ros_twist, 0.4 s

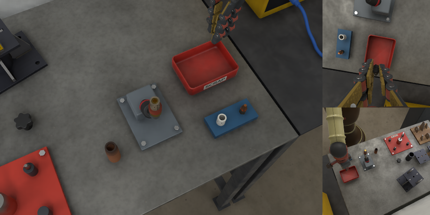R 788 40 166, -1 1 -100, 86 52 0, 11. Camera 366 206 714, 43 -5 -90, -14 -99 -1

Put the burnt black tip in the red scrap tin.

twist: {linear: {x: 0.026, y: -0.030, z: -0.170}, angular: {x: 0.00, y: 0.00, z: -0.49}}
gripper: {position: 0.007}
